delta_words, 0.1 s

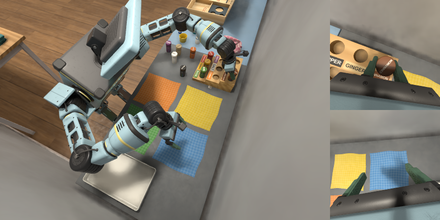R 41 704 224, 48 87 -13, -25 0 -97, 110. L 389 803 634, 46 88 -14, -29 0 -96, 41. Base. Camera 927, -4 89 45, 100 4 0

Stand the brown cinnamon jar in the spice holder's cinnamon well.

R right 0 L open 15 B500500500
